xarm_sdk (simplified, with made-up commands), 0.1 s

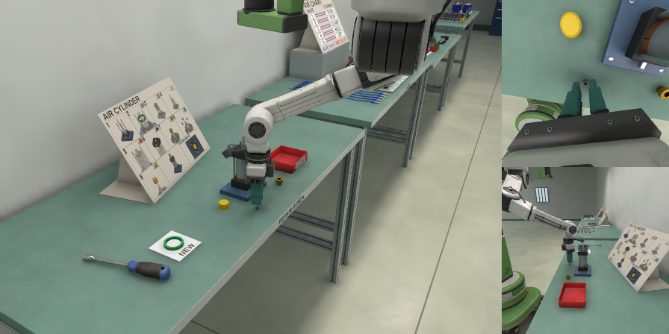R 721 -79 39, 0 0 -100, 63 -77 0, 18. Base. Camera -52 676 684, 65 -61 -45, -68 -73 1
arm.set_servo_cartesian([721.2, -78.7, 39.4, 179.9, -0.1, 39.2])
arm.set_gripper_position(164)
base.move(0.0, 0.0, 0.0)

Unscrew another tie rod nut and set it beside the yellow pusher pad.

arm.set_servo_cartesian([732.6, -80.6, 88.5, 179.8, -0.1, 27.3])
arm.set_gripper_position(137)
base.move(0.1, 0.1, 0.0)
